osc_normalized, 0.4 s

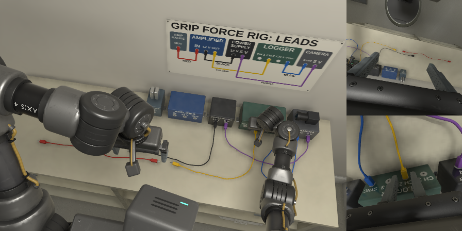R 671 -296 71, 26 0 -96, 0 100 0, 29. L 304 89 547, 0 0 -100, 0 100 0, 110. Base. Camera 57 -42 1235, 47 9 -88, 18 -98 -1

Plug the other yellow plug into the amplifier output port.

[-0.031, 0.063, 0.006, 0.002, -0.049, 0.062, 0.47, 0.000, 0.000, 0.000, 0.000, 0.000, 0.000, -1.00, 0.000, 0.000, 0.000]
